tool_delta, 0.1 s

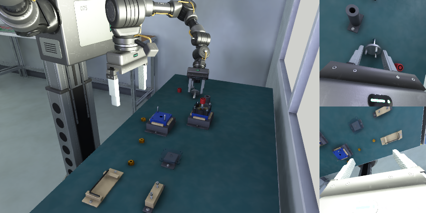R -79 259 570, 0 100 0, -50 0 -86, 110. L 192 488 1095, -16 81 -57, -96 0 27, 52. Base. Camera 515, 0 47 88, 100 -1 0

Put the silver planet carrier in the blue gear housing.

R500500500 L500500499500500500457 B500500500
